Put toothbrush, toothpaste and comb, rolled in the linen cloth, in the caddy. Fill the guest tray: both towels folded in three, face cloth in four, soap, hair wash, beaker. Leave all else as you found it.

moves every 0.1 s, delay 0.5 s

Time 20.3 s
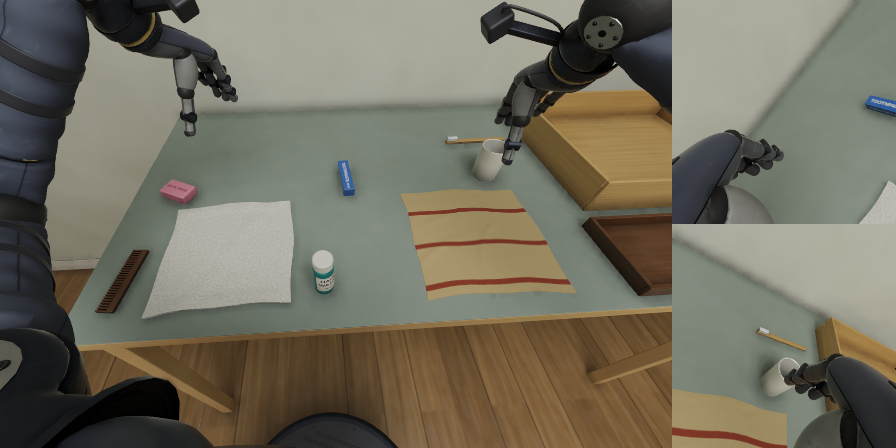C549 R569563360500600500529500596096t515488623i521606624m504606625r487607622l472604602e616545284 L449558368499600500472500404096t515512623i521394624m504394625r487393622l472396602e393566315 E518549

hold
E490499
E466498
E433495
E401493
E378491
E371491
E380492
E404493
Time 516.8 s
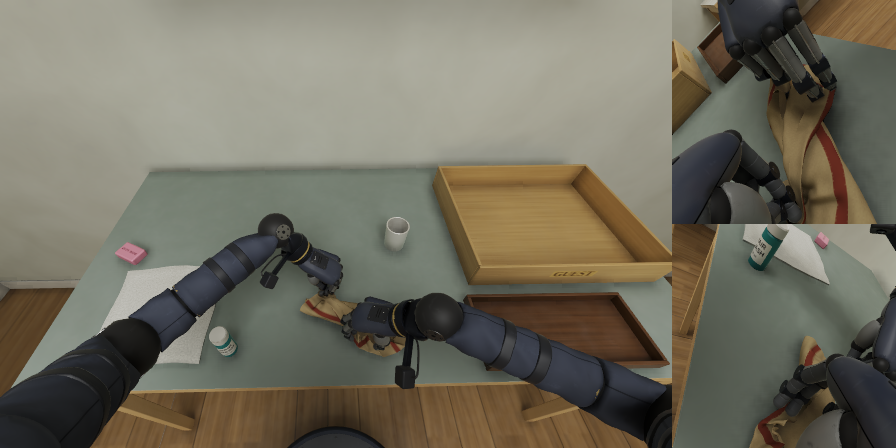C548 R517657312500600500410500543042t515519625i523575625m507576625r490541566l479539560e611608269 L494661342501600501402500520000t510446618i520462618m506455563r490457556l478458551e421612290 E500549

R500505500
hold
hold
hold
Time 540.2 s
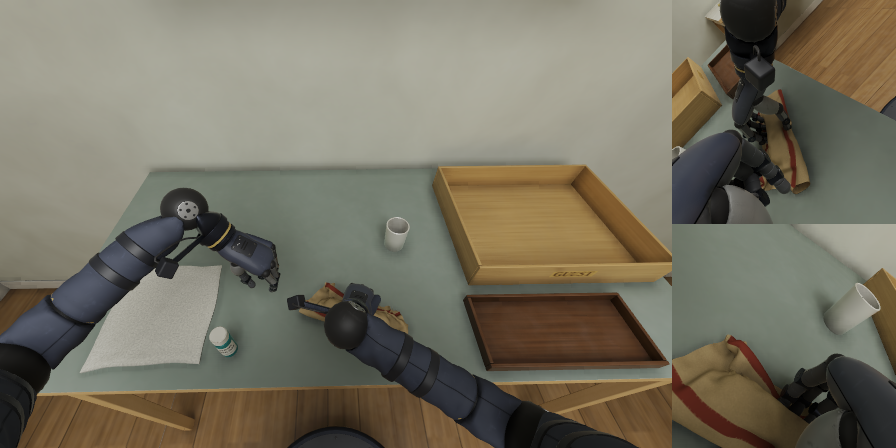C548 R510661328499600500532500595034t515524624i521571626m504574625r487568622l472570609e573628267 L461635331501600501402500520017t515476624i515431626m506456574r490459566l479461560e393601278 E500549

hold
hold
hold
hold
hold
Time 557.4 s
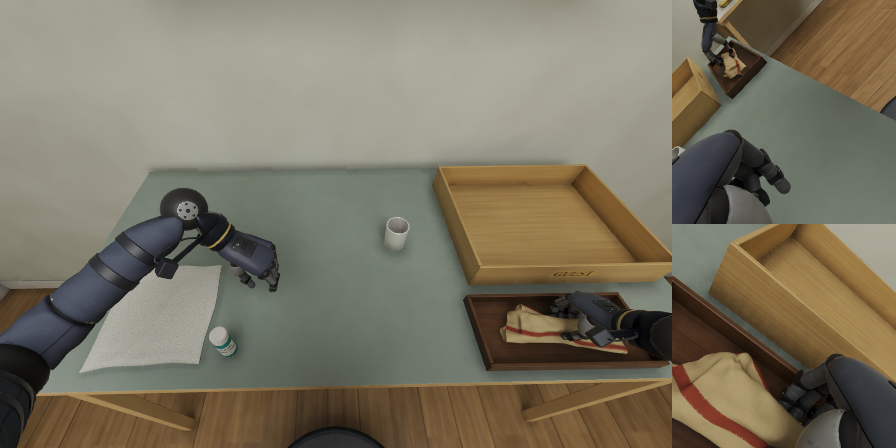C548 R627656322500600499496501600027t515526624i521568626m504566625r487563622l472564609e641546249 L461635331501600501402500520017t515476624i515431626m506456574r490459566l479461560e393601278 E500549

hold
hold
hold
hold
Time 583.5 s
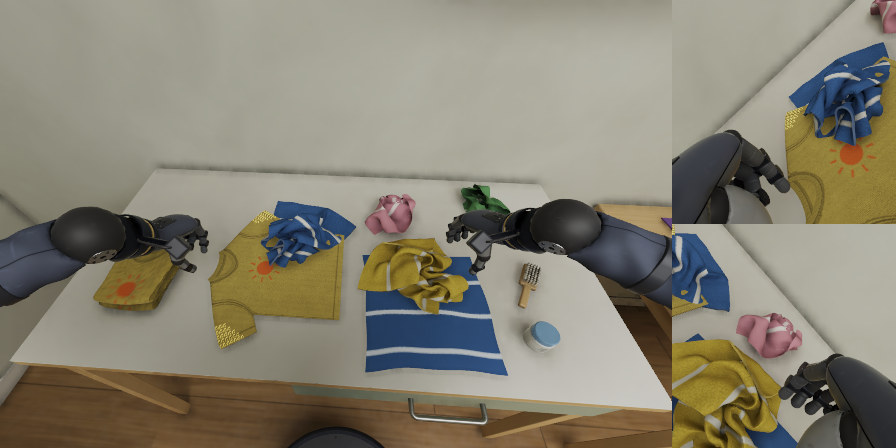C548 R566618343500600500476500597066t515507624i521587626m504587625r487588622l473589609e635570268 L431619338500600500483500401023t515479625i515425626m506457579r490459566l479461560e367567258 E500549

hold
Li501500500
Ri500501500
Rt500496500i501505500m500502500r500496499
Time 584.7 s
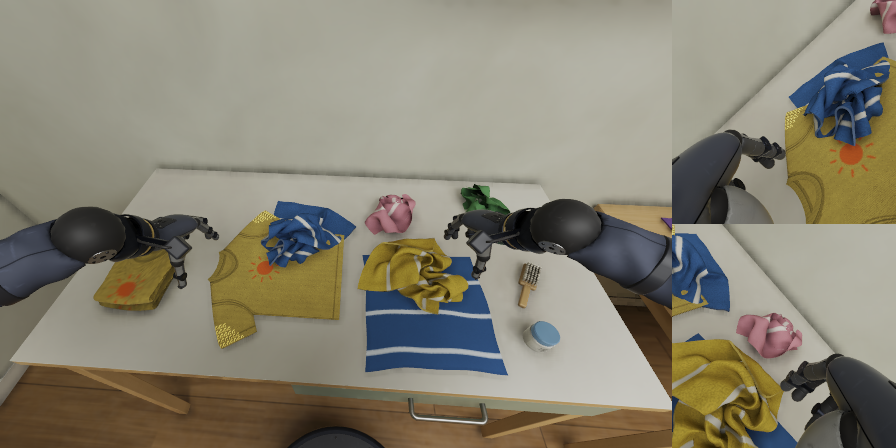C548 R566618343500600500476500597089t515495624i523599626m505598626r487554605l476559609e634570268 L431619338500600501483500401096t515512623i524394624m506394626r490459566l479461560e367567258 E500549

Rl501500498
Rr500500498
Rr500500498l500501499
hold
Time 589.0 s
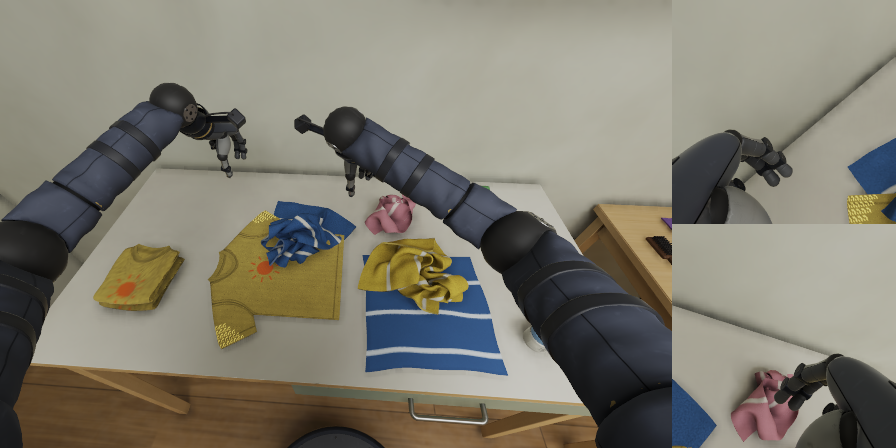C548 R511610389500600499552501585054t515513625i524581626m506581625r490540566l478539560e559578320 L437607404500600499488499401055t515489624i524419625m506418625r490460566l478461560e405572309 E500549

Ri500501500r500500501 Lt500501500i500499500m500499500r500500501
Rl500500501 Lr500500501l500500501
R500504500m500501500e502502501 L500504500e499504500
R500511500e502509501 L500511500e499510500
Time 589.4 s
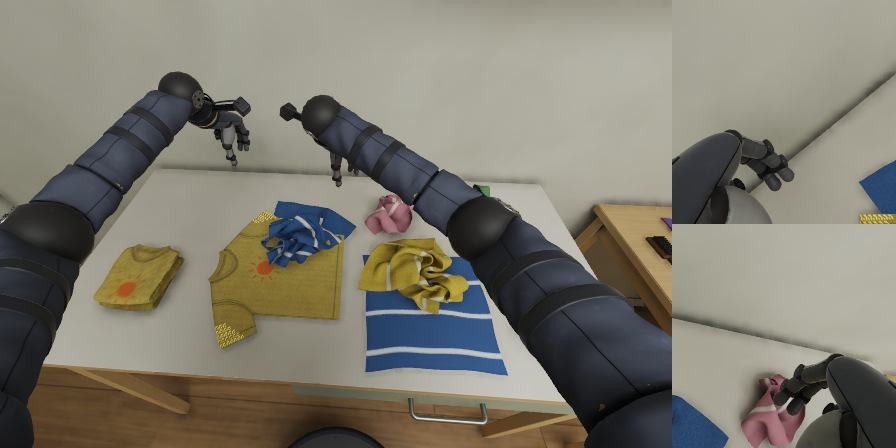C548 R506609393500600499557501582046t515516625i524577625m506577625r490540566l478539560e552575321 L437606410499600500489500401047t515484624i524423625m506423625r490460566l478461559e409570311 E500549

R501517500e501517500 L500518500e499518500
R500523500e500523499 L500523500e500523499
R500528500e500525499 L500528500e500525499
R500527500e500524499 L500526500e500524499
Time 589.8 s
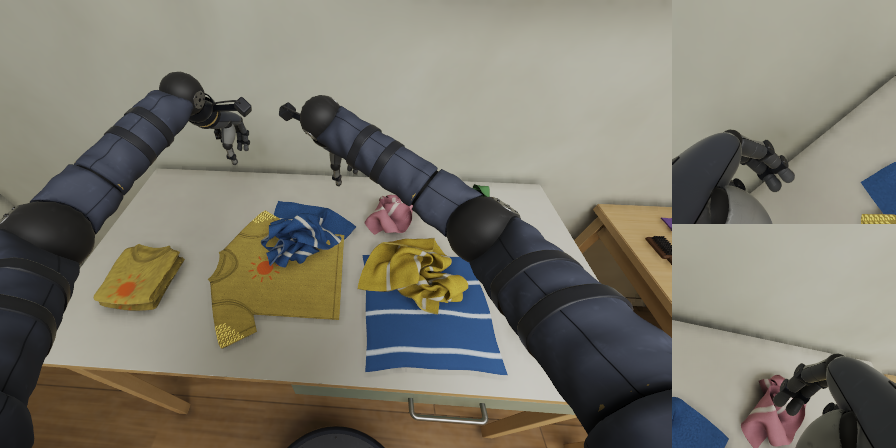C548 R506609393500600500558500582045t515517625i524577625m507577625r490540566l479539560e552575321 L437606410499600500489500401045t515483624i524423625m506423625r490460566l479461560e409571311 E500549

R500522500e500522500 L500522500e500522500
R500520500e500522500 L501520500e500522500
R500522499e500523500 L501522499e500523500
R500522499e501522500 L500522499e500522500
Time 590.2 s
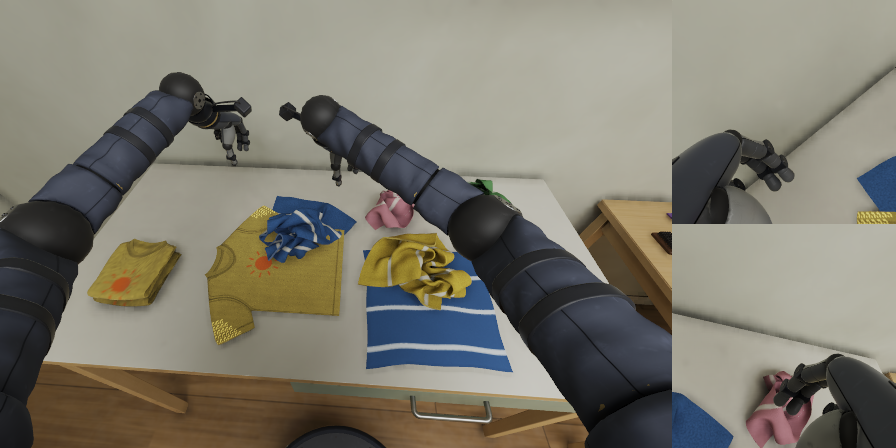C548 R506610393500600500558500582046t515517625i524577625m507577625r490540566l478539560e552576321 L437607410499600500489500401046t515484624i524423625m506423625r490460566l479461560e408572311 E500549

R500521500e500521500 L499520500e500521500
R500520500e500521500 L500519500e500520500
R500517500e500519501 L500516500e500519500
R500510500e501514501 L500510500e500514501
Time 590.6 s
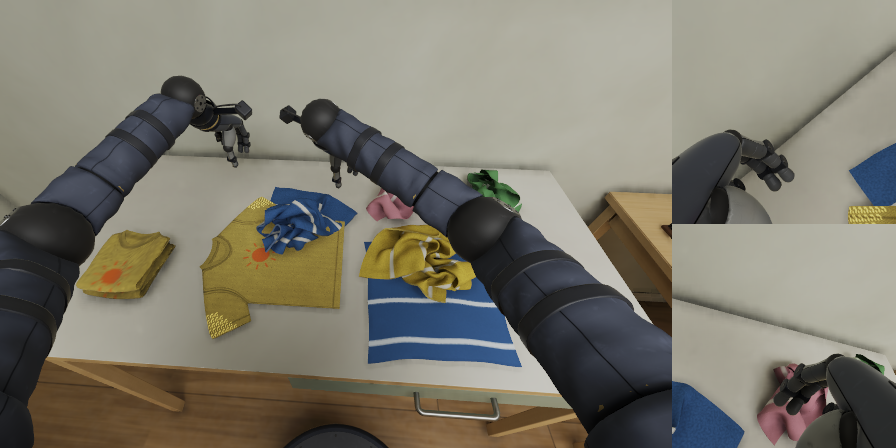C548 R506611394500600500558500582046t515517625i524577625m507577625r490540566l478539560e552575321 L437608410499600500489500401046t515484624i524423625m506423625r490460566l479461560e409571311 E500549

Le500506500
hold
hold
hold
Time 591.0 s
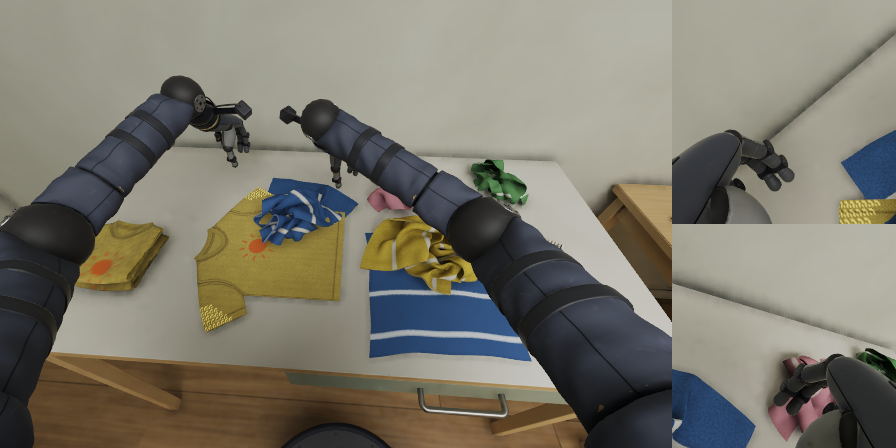C548 R506611393500600500558500582046t515517625i524577625m507577625r490540566l478539560e553576321 L437608410499600500489500401046t515484624i524423625m506423625r490460566l479461560e408572311 E500549

hold
R501505500
R501511501
R501517502500501500500
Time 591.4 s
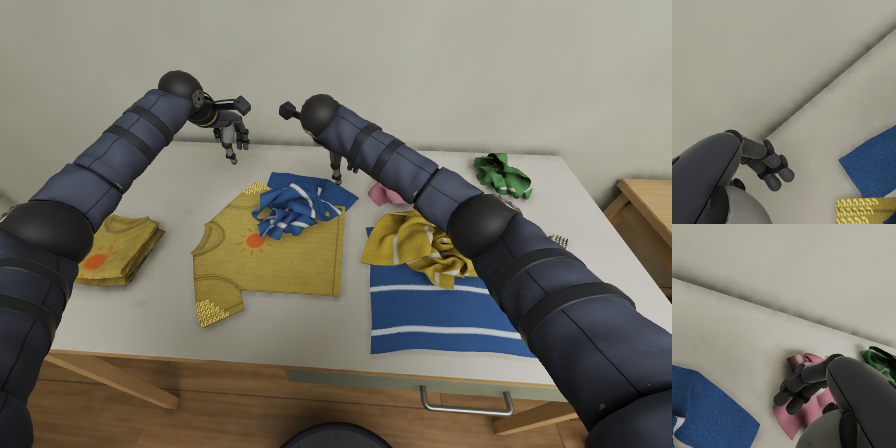C548 R506609394500600500558500582046t515517625i524577625m507577625r490540566l478539560e552574321 L437606410499600500489500401046t515484624i524423625m506423625r490460566l479461560e408570311 E500549

R501521502500502500500
R501525502500503500500
R501526502500503500500t500501500i500499500m500499500e496505498
R501524502500503500500e497500500
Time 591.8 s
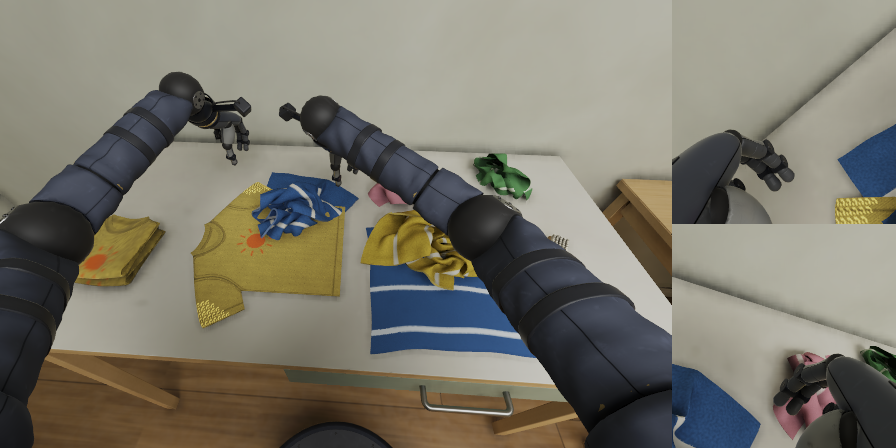C548 R506611393500600500558500582046t515517625i524577625m507577625r490540566l478539560e553575321 L437606410499600500489500401046t515484624i524423625m506423625r490460566l479461560e409570311 E500549

R501520501501503500500e498500500
R500516500e498500500
R500514500e499500500
R500511500e500500500
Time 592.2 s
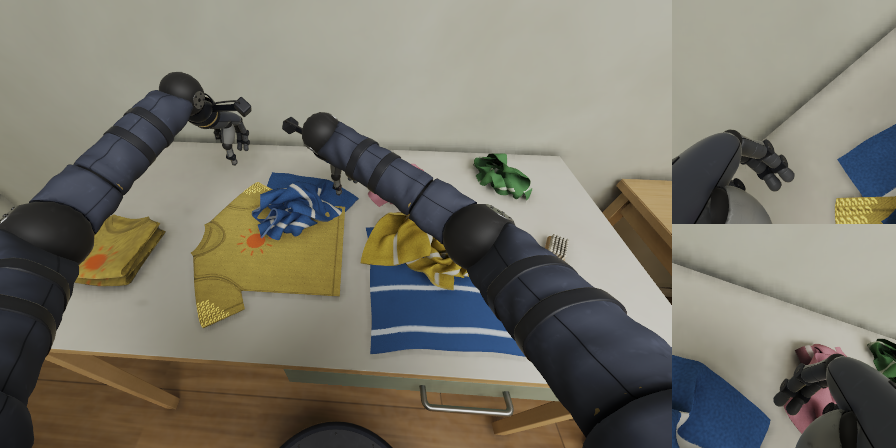C548 R506620394500600499560501580046t515517625i524577625m507577625r490540566l478539560e550578320 L437606410499600500489500401046t515484624i524423625m506423625r490460566l479461560e409570311 E500549

R499509499e499499501
R500506500e499498501
R500504500e499497502
Re501497501
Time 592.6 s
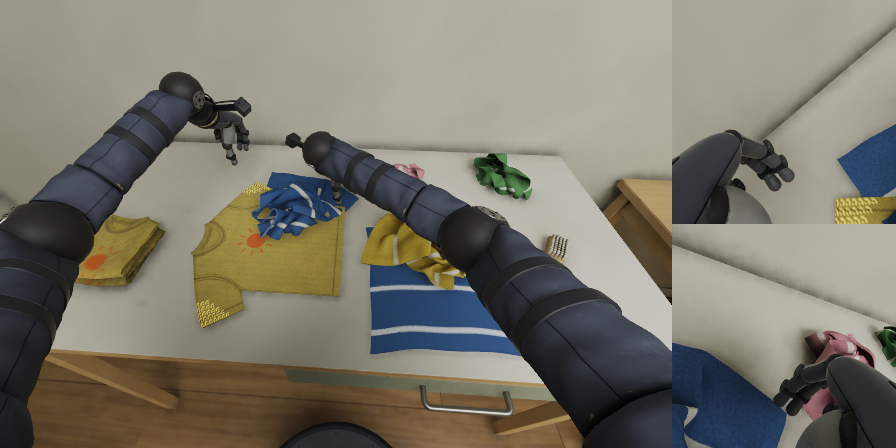C548 R506629395500600500563500578044t515518625i524576625m507576625r490540566l478539560e550578320 L437606410499600500489500401046t515484624i524423625m506423625r490460566l479461560e409570311 E500549

hold
hold
Rt500499499
Rm499500500
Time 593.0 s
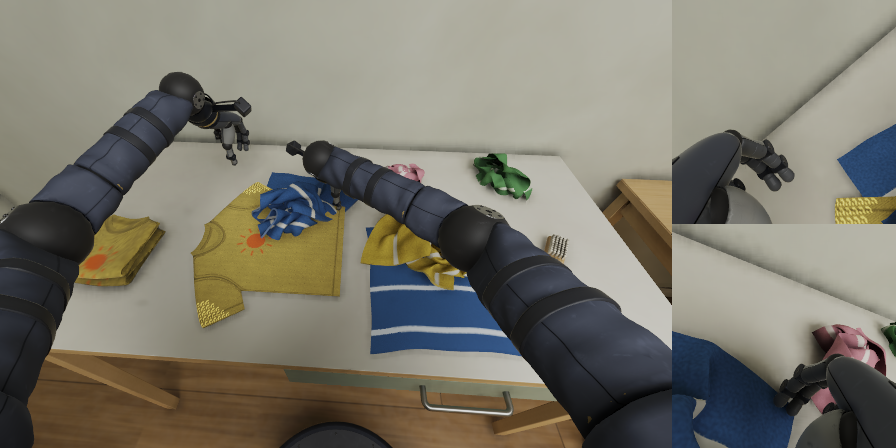C548 R506632395500600500563500578044t515518625i524576625m507576625r490540566l478539560e549577320 L437606410499600500489500401046t515484624i524423625m506423625r490460566l479461560e409570311 E500549

Ri500501501
hold
Rt501508500i500497500m500496500r500500499l501500499
Rt501517498i499492498m500492498r500500497l501500497
Rt502522496i499489498m500489497
Ri499491498r500500497l501500497
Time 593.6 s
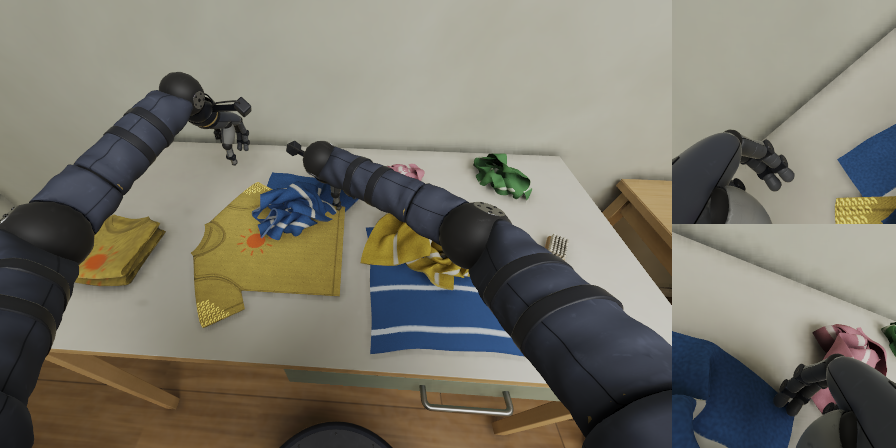C548 R506632395500600500563500578044t515517624i524576626m506576625r490540566l478539560e550577320 L437606410499600500489500401046t515484624i524423625m506423625r490460566l479461560e409570311 E500549

Rt500506499i500495500m500495500r500500497l501500497
Rt499499501m500498501l500500498
Rt499494502i501501501m500501501r500501500l500501500
Rt499490503i501504501m500504502r500500502l500500503
Rt499488503i501506501m501506502l500500503
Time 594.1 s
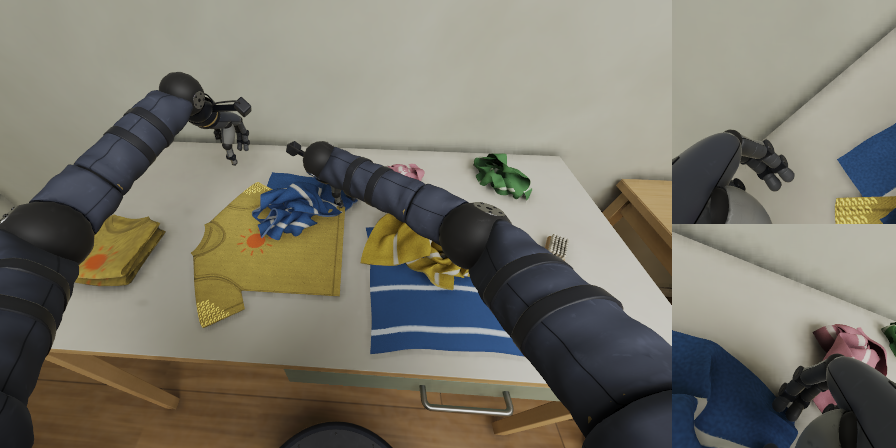C548 R506632395500600500563500578018t516535621i523567624m506567623r490540563l479539557e550577320 L437606410499600500489500401046t515484624i524423625m506423625r490460566l479461560e409570311 E500549

Rt499489502r500500502l500500503
Rt500491501i500505501m501504501r500500502l500500502
Rr500500502
Rt500495501r500500502
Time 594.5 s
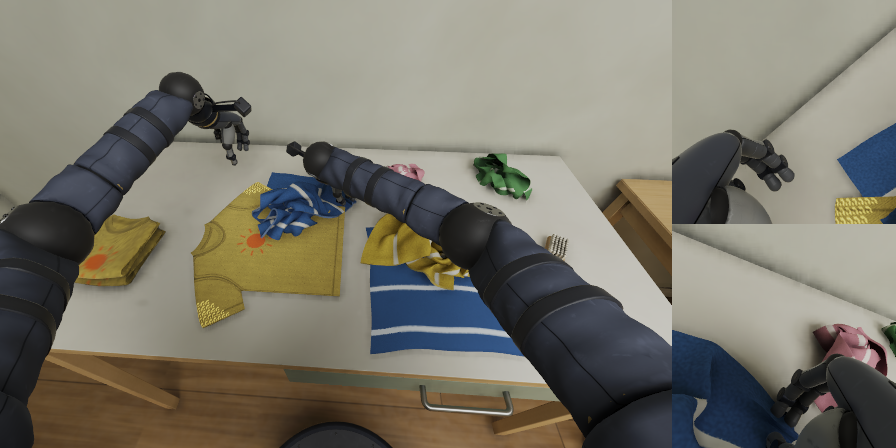C548 R506632395500600500563500578015t516535622i523565624m506565624r490540562l479540555e550577320 L437606410499600500489500401046t515484624i524423625m506423625r490460566l479461560e408570311 E500549

Rt500499500
Rt500508499i500497499m499497499
Rt501516497i500493499m499493498r500500497l500500497
Rt502523494i499490498m499490497
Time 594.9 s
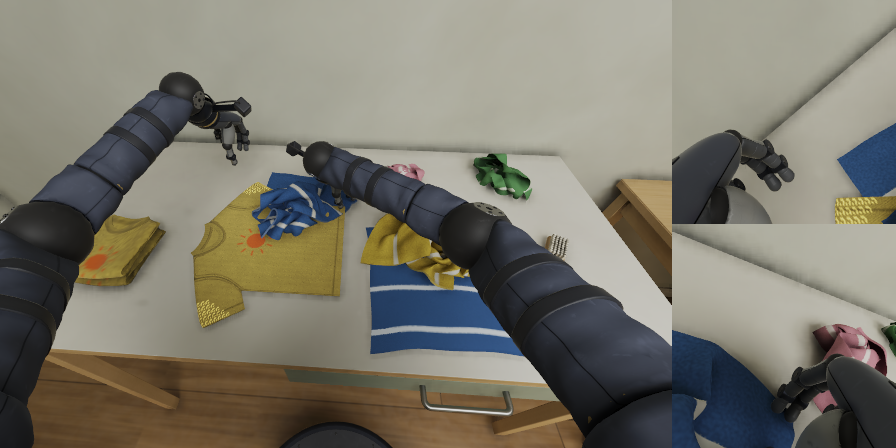C548 R506632395500600500563500578032t515523624i524570625m507570625r490540564l479539559e550577320 L437606410499600500489500401046t515484624i524423625m506423625r490460566l479461560e409570311 E500549

Rt502520494i499490498m500490497l501500497
Ri499492498m500493498r500500497l501501498
Rt500505499l501501498
Rt500503500m500497500r500500497l500500498
Rt500505499i500495499m500496499r500500497l500500498
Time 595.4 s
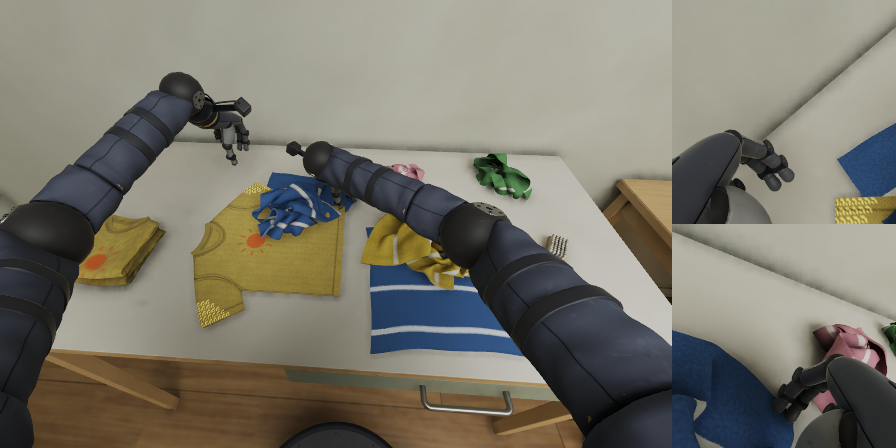C548 R506632395500600500563500578019t515532623i523566625m506566624r490540564l479539558e550577320 L437606410499600500489500401046t515484624i524423625m506423625r490460566l479461560e409570311 E500549

Rm500495499l500500498
Rt500508497i499493498m500494498r499501498l500501498
Rt501509496i499492498m500493497
Rt501511496i499492498m499492497r500501499l500501499
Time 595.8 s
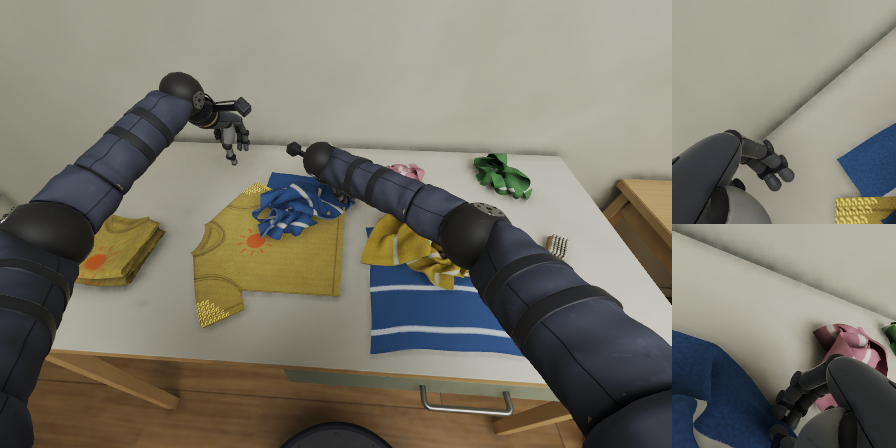C548 R506632395500600500563500578002t516543620i523560623m506560623r491540561l479540555e550577320 L437606410499600500489500401046t515484624i524423625m506423625r490460566l479461560e409570311 E500549

Rt501513495i499491498m499491497r500501499l500501499
Ri499491497
Rt501515494i499490497m500491497r500501499
Rm500490496r500501499
Ri498489497
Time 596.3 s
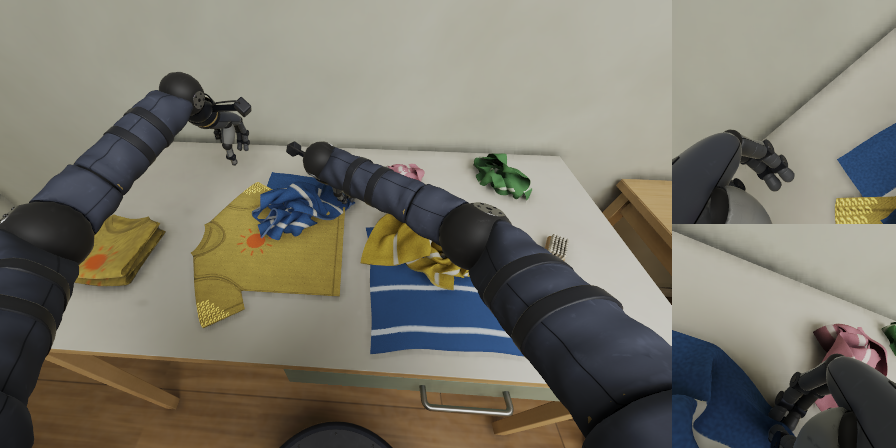C548 R506632395500600500563500578001t517543621i523559624m506559623r490541558l478541552e550577320 L437606410499600500489500401046t515484624i524423625m506423625r490460566l479461560e409570311 E500549

Rt501516493i498489496r499501499
Rt501517493m499489495
Ri498489496
Rr500501500
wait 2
Ri498488495 L502501501
R501500501499499500500 L504502503
R502498502499497500500 L507504504
R503496503500496500500 L509505504500501500500i500501500m500501500
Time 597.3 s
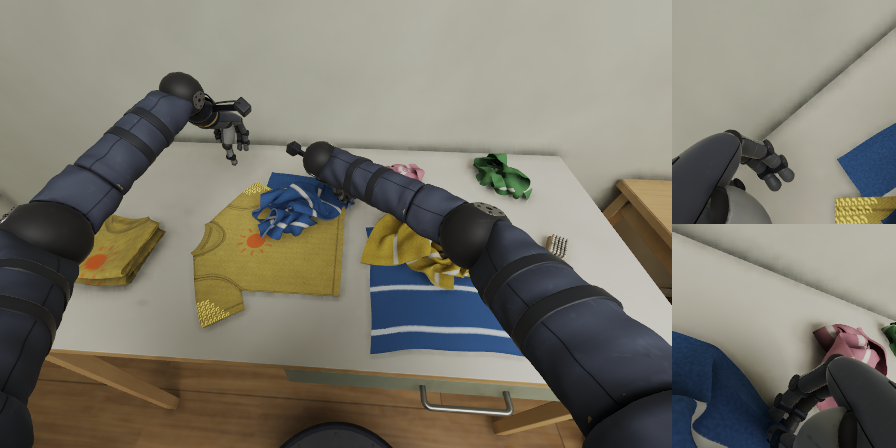C548 R506632395500600500563500578000t517543622i523558625m505556624r490543556l478542551e550577320 L437606410499600500489500401046t515484624i524423625m506423625r490460566l479461560e409570311 E500549

R503495503500495500500 L511507505
R504494504500495500500 L513509506500501499500t500499500i500501500m501500500
R504495505500494500500 L513510506m500501500
R504497505501494500500 L513511505501501500500
R505498506501493500500 L512511505
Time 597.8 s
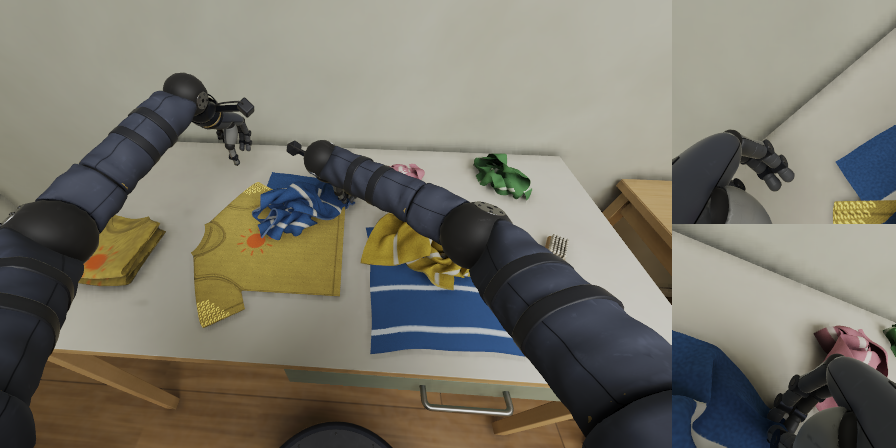C548 R507632395500600500560500580000t517543622i523558625m505556624r490543556l478542551e551577320 L439608411499600500489500401046t515484624i524423625m506423625r490460566l479461560e411570312 E500549

R505499506500492500500 L511511504
R506499506500492500500 L511511504500501500500
R507499507500492500500t500517492e510496501 L511513503
R507499508500492500500 L511513503
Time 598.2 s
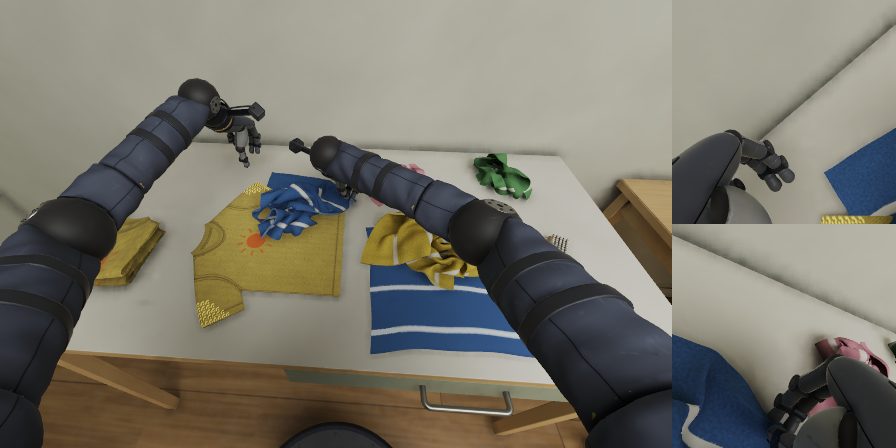C548 R508630397500600500554500584000t517543622i523558625m505556624r490543556l478542551e553576321 L444611413500600500487500401045t515483624i524424625m507423625r490460566l479461560e415571314 E500549

R507499508500492500500 L511513502
R506500507500493500500 L509512502m500499500
R505499506500494500500 L508510502500501500500
R504499505500495501500 L505508501
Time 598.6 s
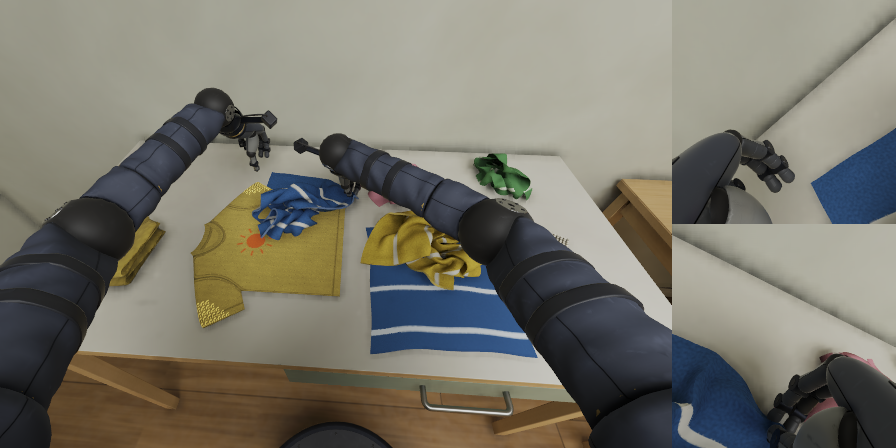C548 R511629400500600500543500590000t518543622i523558625m505556624r490543556l478542551e558575321 L450617416500600500486500401044t515483624i524424625m506424625r490460566l479461560e422573316 E500549

R503500503500497501500 L503505501
R502500501 L501503500
hold
hold
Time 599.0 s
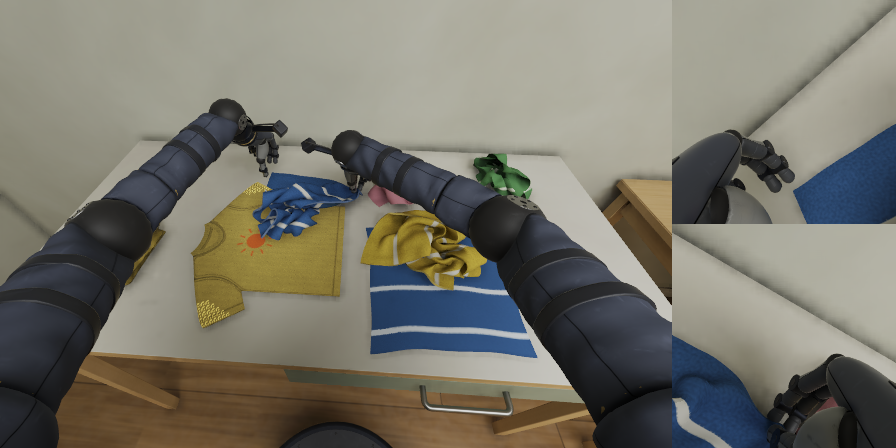C548 R513629404501600500533500594000t518543622i523558625m505555624r490543556l478542551e561574321 L454622417500600500486500401044t515483624i524424625m506424625r490460566l479461560e426574317 E500549

hold
R500500500
hold
L500500500
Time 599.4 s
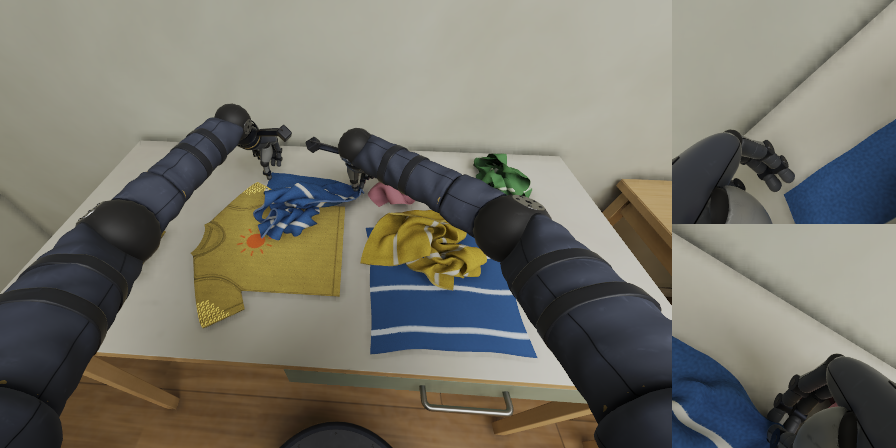C548 R514629405500600500529500596000t518543622i523558625m505555624r490543556l478542551e562574321 L455624417500600500485500401044t515483624i524424625m506423625r490460566l479461560e427575317 E500549

L500502501
L501504501500499500500
L501506502
L501508502500498500500
L501508502
L500509501500498500500
L500509501
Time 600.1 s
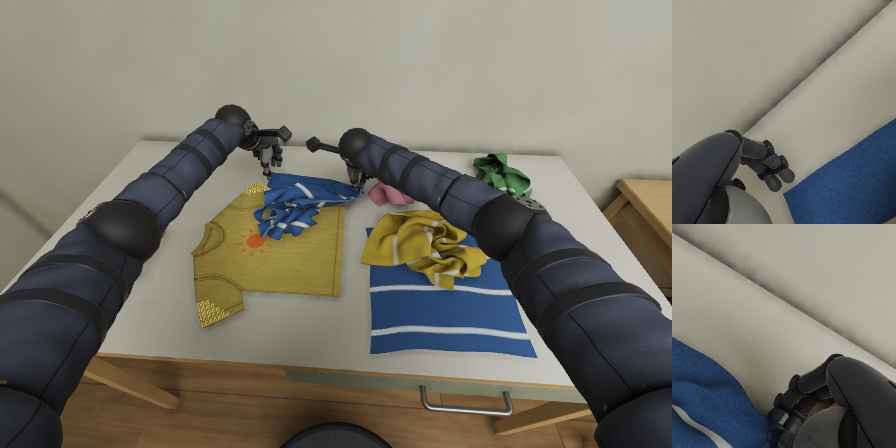C548 R514629405500600500529500596000t518543622i523558625m505555624r490543556l478542551e562574321 L455625417500600500485500401044t515483624i524424625m506423625r490460566l479461560e428575317 E500549

L500508500
L500507500
L499506500
L500505500
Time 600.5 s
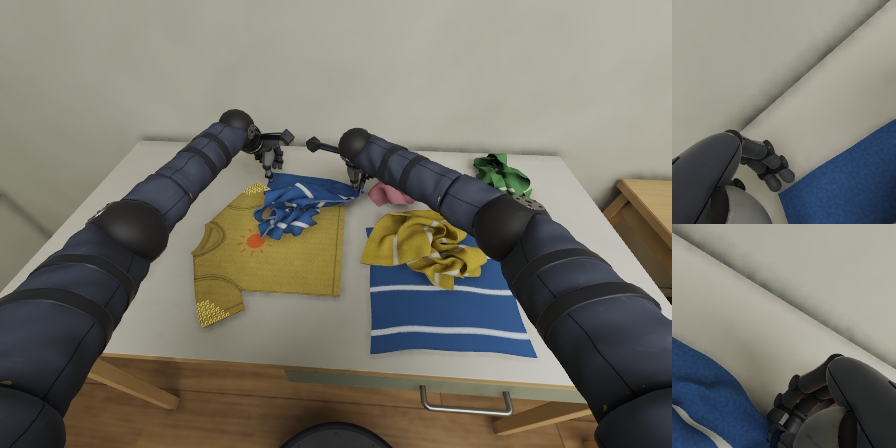C548 R514629405500600500529500596000t518543622i523558625m505555624r490543556l478542551e562574321 L455628418500600500487500401044t515483624i524424625m506423625r490460566l479461560e430576317 E500549

L500503499
L500503499
hold
hold
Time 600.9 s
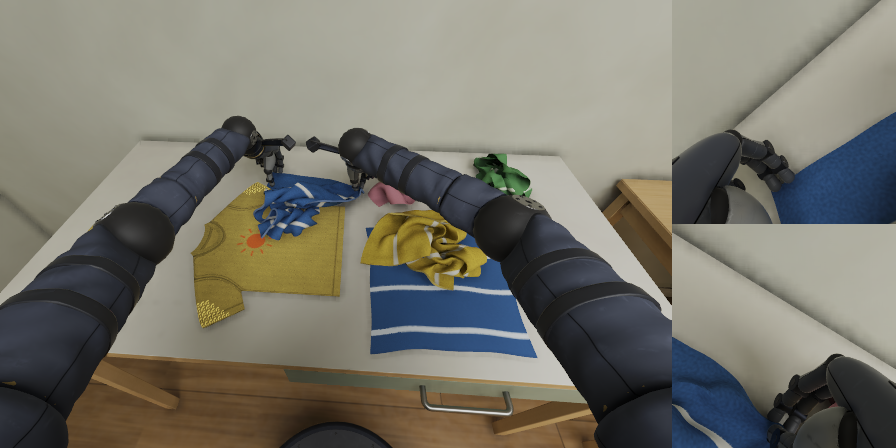C548 R514629405500600500529500596000t518543622i523558625m505555624r490543556l478542551e562574321 L455632418500600500488500401044t515483624i524424625m506423625r490460566l479461560e432576317 E500549

Lt500498500i500502500m500502500
Lt501492499i500503500m500503500r500500499l500500499
Lt501485498i499507499m500506499r500500497l500500497
Lt502480496i499510499m500509498l501500497
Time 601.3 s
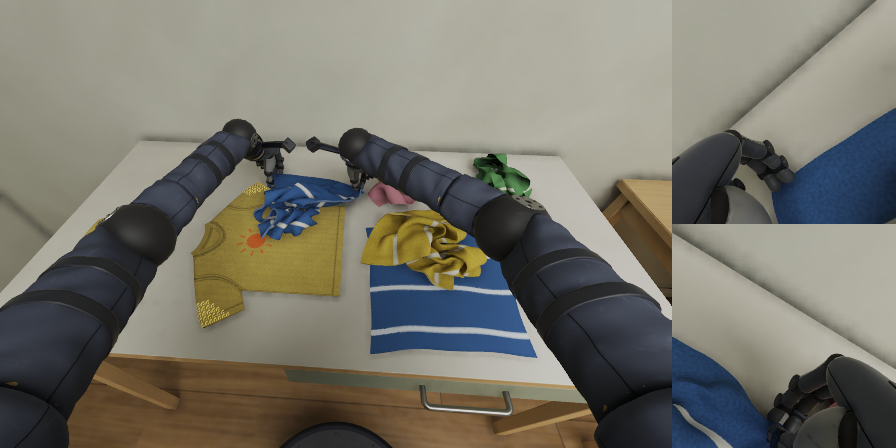C548 R514629405500600500529500596000t518543622i523558625m505555624r490543556l478542551e562574322 L455633418500600500488500401044t515483624i524424625m506423625r490460566l479461560e432577318 E500549

Lm500508498r500500497
Lt500493498i500506499r500500497l501499497
Lt499500501i500502500m500502501l500500498
Lt499504502i501500500m500500501r500500499l501500500
Lt499510503i501496501m500496502r500500505l500501505
Lt499513503m500497502r500501503l500500503
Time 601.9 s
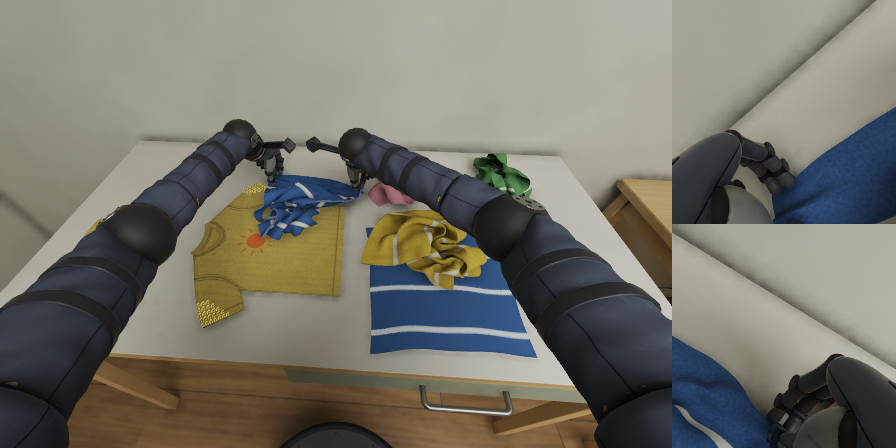C548 R514629405500600500529500596000t518543622i523558625m505555624r490543556l478542551e562574321 L455633418500600500488500401019t516466622i523432624m506431623r490460563l479461557e432577317 E500549

Lt499508502i500499501m500500501r500500504l500500503
L500502500t500498500m500501500r500499501
Lt501489498i500503500m500503499r500499499l500500499
Lt501485497i499505499m500505499r500500497l500500497
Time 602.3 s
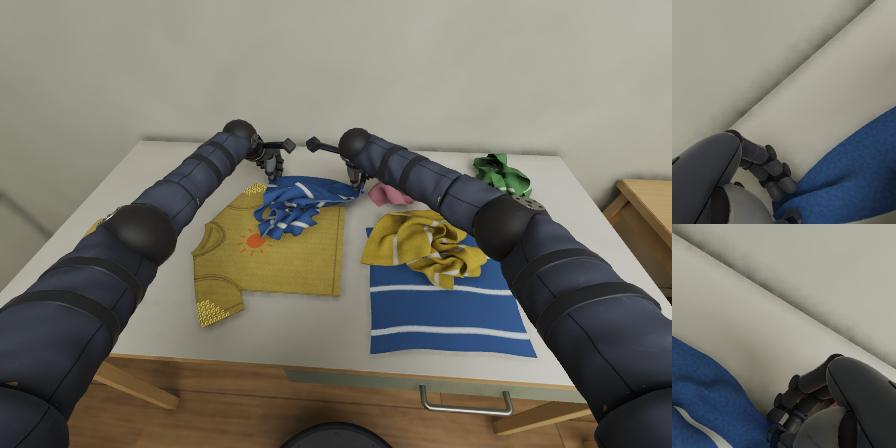C548 R514629405500600500529500596000t518543622i523558625m505555624r490543556l478542551e562574322 L455633418500600500488500401016t516465622i523435624m506434624r490460561l479461555e432577317 E500549

Lt501486496i499506498m500505498r500500497l501500497
Lt501486495i499507498m500507498r500500497l501499497
Lt501487495i499507498m500507498r500500497
Lt501488495i499507498m500507498l500500498
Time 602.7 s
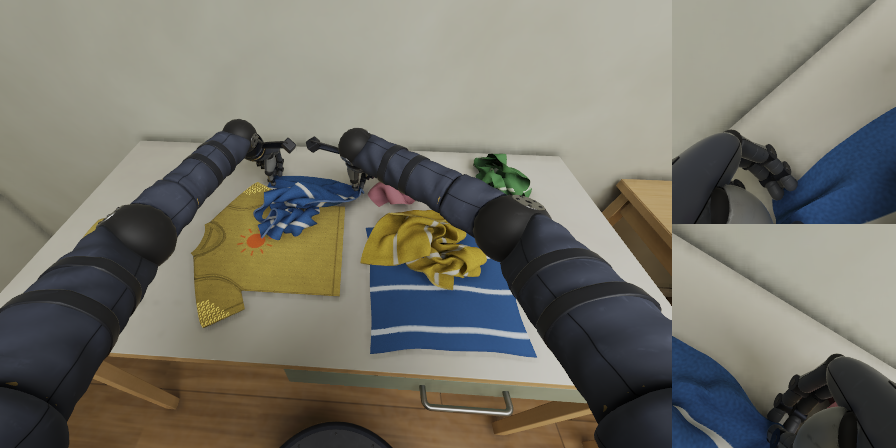C548 R514629405500600500529500596000t518543622i523558625m505555624r490543556l478542551e562574322 L455633418500600500488500401024t515472624i523433625m506433625r490460566l479461559e432577318 E500549

Lt501488495i499508498r500500497l500500498
Lt501487495m499506498l500500498
Li500508498m499506498r500499497l500499498
Lt502486495i500509498m500507498l500499498
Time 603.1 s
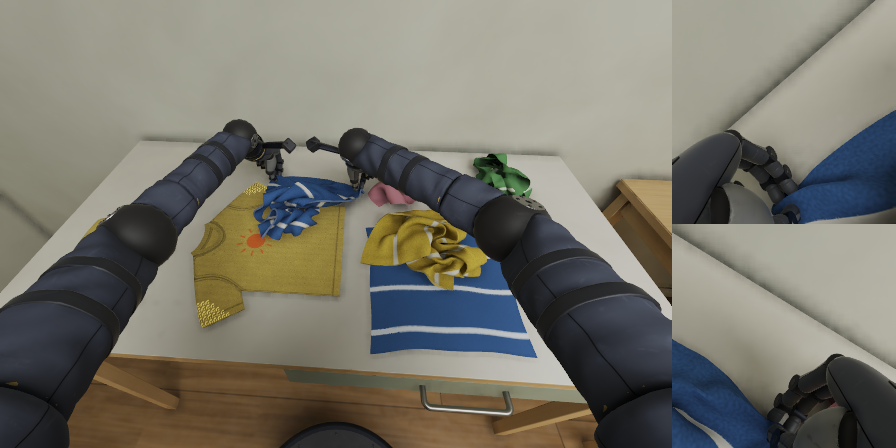C548 R514629405500600500529500596000t518543622i523558625m505555624r490543556l478542551e562574321 L455633418500600500488500401003t516457620i523438624m506439623r490460562l479460555e432577317 E500549

Lt502486494
Lt501485493i499510497m500508497r499499499l500499499
Lt501484493
Li498510497r499499499
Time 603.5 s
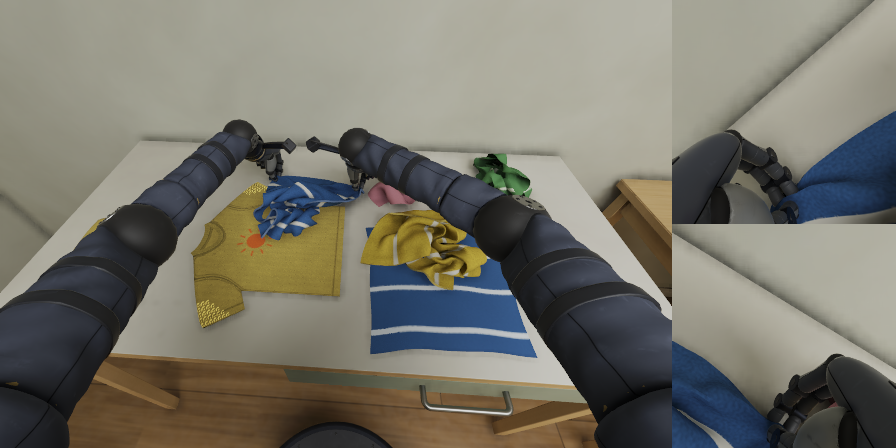C548 R514629405500600500529500596000t518543622i523558625m505555624r490543556l478542551e562574322 L455633418500600500488500401001t516456621i522440624m506441623r491460559l479460553e432577317 E500549

Lr500498499
Lm499508497
hold
Lt501483492i498511496
Lm500508496
hold
R500500500500499499500 L500500500
R500499500 L499498500
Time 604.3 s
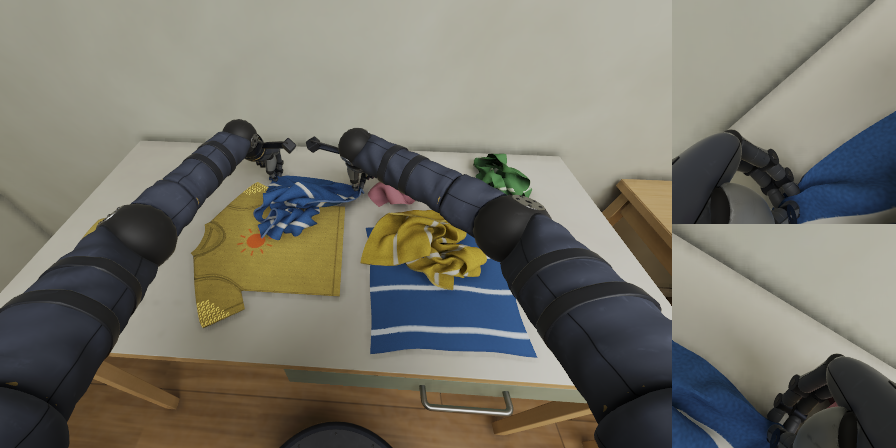C548 R514629405500600500529500596000t518543622i523558625m505555624r490543556l478542551e561574322 L455633418500600500488500401000t516456622i523441625m505443623r490457556l478458551e432577318 E500549

R501497500500499500500 L499495499500501500500
R501495500500498500500 L499492499
R502492499500498500500 L500488498500501500500
R502490498500498500500 L500484497
R502488499500497500500 L499483497500501500500
R501487500500497500500 L499483496500502500500
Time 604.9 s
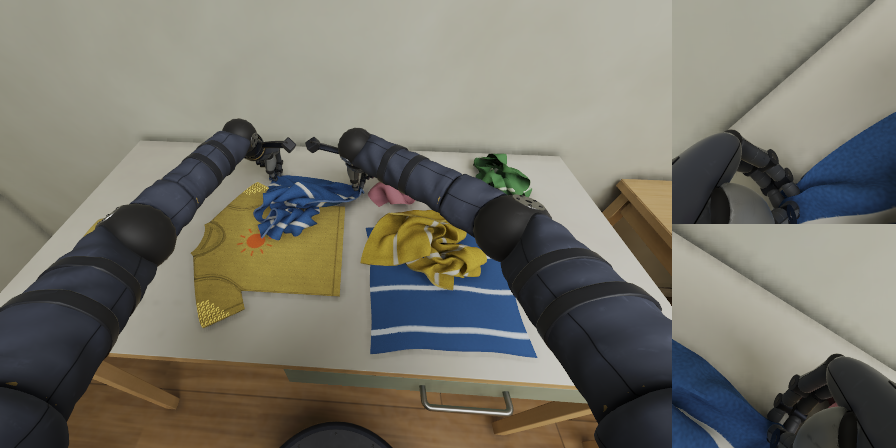C548 R514628405500600500528500596000t518543622i523558625m505555624r490543556l478542551e562574321 L455632418500600500488500401000t516456622i523441625m506443623r490457556l478458551e431577317 E500549

R500486500500498500500 L500482495
R500486499500498500500 L500481495e487493498
R501484498500497500500 L500479495
R502483498 L499478494500499500500
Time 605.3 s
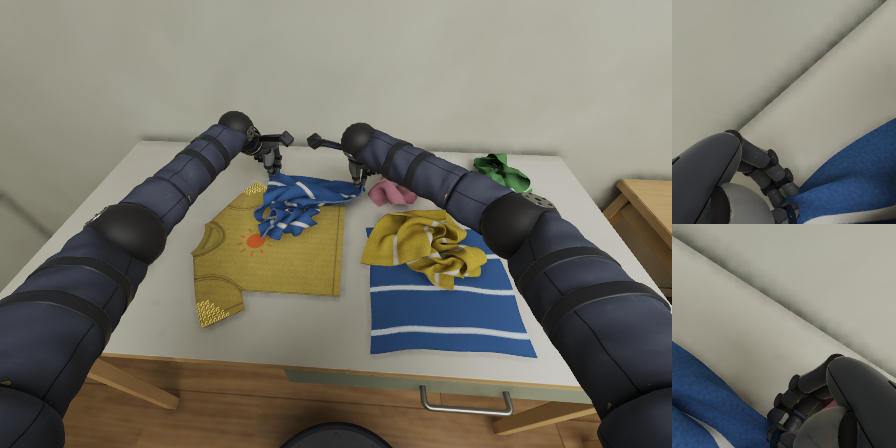C548 R515624404501600500525500597000t518543622i523558625m505555624r490543556l478542551e565573322 L455626417500600500487500401000t516456622i523441625m506443623r490457556l478458551e427576317 E500549

R501481497500498500500e508489501 L499478493
R500480496500497501500 L498478492500499500500
R500478495t500517492 L498477492500499500500
R500477495500498500500 L499476491499499500500
